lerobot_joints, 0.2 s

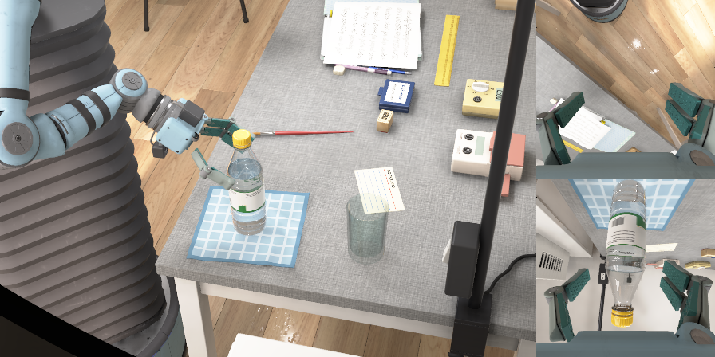R joints -38 37 129 -26 -69 76, 278 -442 150, 59 -58 -56, 67 74 -5, 108. L joints 65 0 44 0 -109 0, 551 212 244, 0 0 -100, 0 100 0, 120. Torso joints 406. Camera -181 -1460 1081, 34 67 -66, 87 -49 -5
{"right_j1.pos": -37.7, "right_j2.pos": 36.8, "right_j3.pos": 129.5, "right_j4.pos": -26.2, "right_j5.pos": -68.6, "right_j6.pos": 76.0, "right_grip.pos": 90, "left_j1.pos": 64.7, "left_j2.pos": 0.0, "left_j3.pos": 44.1, "left_j4.pos": -0.1, "left_j5.pos": -108.8, "left_j6.pos": 0.0, "left_grip.pos": 100, "t1.pos": 405.5}

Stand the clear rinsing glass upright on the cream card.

{"right_j1.pos": -28.3, "right_j2.pos": 45.1, "right_j3.pos": 134.4, "right_j4.pos": -11.5, "right_j5.pos": -85.7, "right_j6.pos": 71.1, "right_grip.pos": 96, "left_j1.pos": 65.0, "left_j2.pos": -0.1, "left_j3.pos": 43.3, "left_j4.pos": -0.1, "left_j5.pos": -108.4, "left_j6.pos": 0.0, "left_grip.pos": 100, "t1.pos": 405.5}
